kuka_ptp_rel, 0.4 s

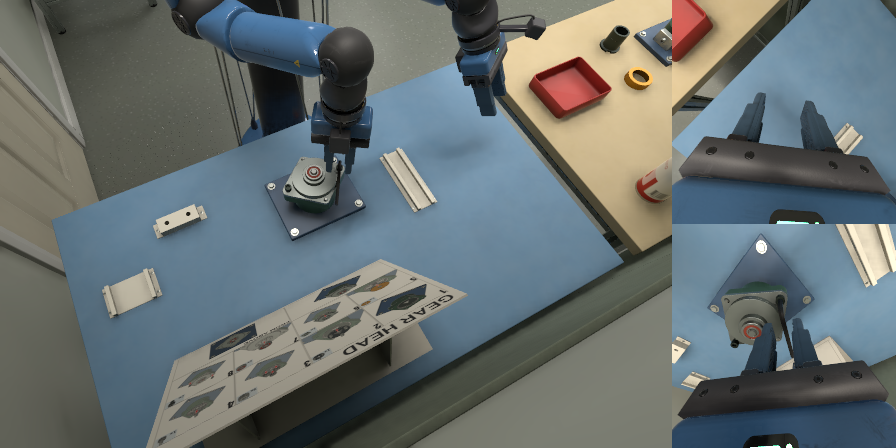R joints -39 15 96 -6 -107 56, 450 54 131, 13 -3 -99, 32 95 1, 24. L joints 19 -18 129 -15 -84 -153, 379 381 146, 35 40 -85, 75 -66 0, 47. Torso joints 804. Base. Camera 832 -63 763, -38 12 -92, 23 97 3

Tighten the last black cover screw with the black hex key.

R: PTP_REL {A1 -2.39, A2 -1.97, A3 -1.04, A4 -0.60, A5 2.31, A6 2.96}
L: PTP_REL {A1 0.23, A2 -0.15, A3 0.15, A4 0.15, A5 0.11, A6 -0.17}
